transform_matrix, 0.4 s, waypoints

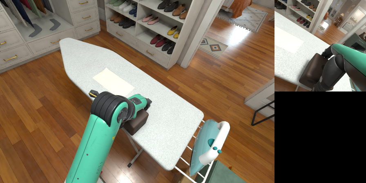R 529 121 962, 0 0 -100, 100 -6 0, 119, tips 21 -14 152, 30 130 153, 6 130 155. Camera 312 -24 1477, 51 34 -79, 66 -75 11
matrix: 0.058 0.998 0.001 0.529 0.998 -0.058 0.002 0.121 0.003 0.001 -1.000 0.962; gripper: 0.119; thumb: 0.021 -0.014 0.152; index: 0.030 0.130 0.153; middle: 0.006 0.130 0.155

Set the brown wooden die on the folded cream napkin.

matrix: 0.058 0.998 0.002 0.529 0.998 -0.058 0.003 0.121 0.003 0.001 -1.000 0.962; gripper: 0.094; thumb: 0.022 0.002 0.153; index: 0.030 0.124 0.155; middle: 0.006 0.112 0.155
